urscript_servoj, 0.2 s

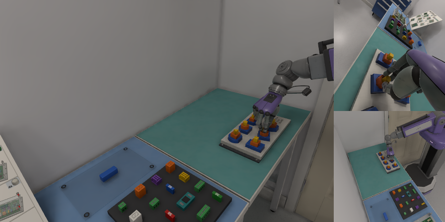R joints 20 66 36 40 -78 -113, 501 -40 803, 1 5 -100, 18 98 5, 10, tips 14 36 121, 23 62 123, 5 59 123, -7 29 64, -17 31 57. Torso joints 706. Base. Camera 280 704 1272, 63 -62 -47, -72 -69 -6
servoj([0.3512, 1.1552, 0.036, 0.7061, -1.3579, -1.9695])
rq_move(229)
set_thumb([0.014, 0.036, 0.121])
set_index([0.023, 0.062, 0.123])
set_middle([0.005, 0.059, 0.123])
set_ring([-0.007, 0.029, 0.064])
set_little([-0.017, 0.031, 0.057])
set_torso([0.706])
set_base([0.000, 0.000, 0.0000])

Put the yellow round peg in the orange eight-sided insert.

servoj([0.3510, 1.1818, 0.030, 0.7034, -1.3782, -1.9521])
rq_move(196)
set_thumb([0.014, 0.028, 0.122])
set_index([0.023, 0.069, 0.123])
set_middle([0.005, 0.067, 0.122])
set_ring([-0.008, 0.029, 0.066])
set_little([-0.017, 0.030, 0.060])
set_base([0.000, 0.000, -0.0001])
